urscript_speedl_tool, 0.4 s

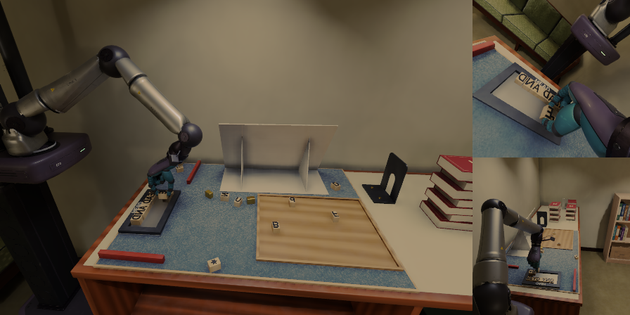R -260 475 694, 0 100 -1, -100 0 6, 15, tips 15 25 124, 16 65 125, 7 45 63, -10 42 56, -22 42 51. Base. Camera 544, 0 44 90, 100 1 0

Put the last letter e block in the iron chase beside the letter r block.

speedl(in_tool([0.000, 0.000, 0.007, -0.01, -0.01, 0.00]), a=5)
rq_move(254)
set_thumb([0.000, 0.000, 0.000])
set_index([0.000, 0.000, 0.000])
set_middle([0.000, 0.000, 0.000])
set_ring([0.000, 0.000, 0.000])
set_little([0.000, 0.000, 0.000])
set_base([0.000, 0.000, 0.000])
